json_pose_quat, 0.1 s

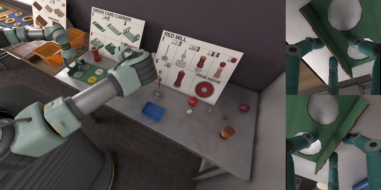R 553 -203 25, 0 0 -100, 2 -100 0, 43, tips 0 -36 147, 22 13 147, -23 13 147. L 546 207 25, 0 0 -100, 1 -100 0, 42, tips 0 36 147, 22 -13 147, -22 -13 147. Base. Camera 91 -525 682, 53 26 -81, 43 -90 0
{"right": {"position": [0.553, -0.203, 0.025], "rotation": [0.002, -1.000, -0.009, 0.002], "gripper": 0.043, "thumb": [0.000, -0.036, 0.147], "index": [0.022, 0.013, 0.147], "middle": [-0.023, 0.013, 0.147]}, "left": {"position": [0.546, 0.207, 0.025], "rotation": [0.000, 1.000, 0.007, 0.000], "gripper": 0.042, "thumb": [0.000, 0.036, 0.147], "index": [0.022, -0.013, 0.147], "middle": [-0.022, -0.013, 0.147]}, "base": [0.000, 0.000, 0.000]}

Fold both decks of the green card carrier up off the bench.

{"right": {"gripper": 0.029, "thumb": [0.000, -0.023, 0.147], "index": [0.018, 0.010, 0.147], "middle": [-0.019, 0.011, 0.147]}, "left": {"position": [0.547, 0.206, 0.025], "rotation": [0.000, 1.000, 0.007, 0.001], "gripper": 0.029, "thumb": [0.000, 0.023, 0.147], "index": [0.019, -0.011, 0.147], "middle": [-0.019, -0.010, 0.147]}}
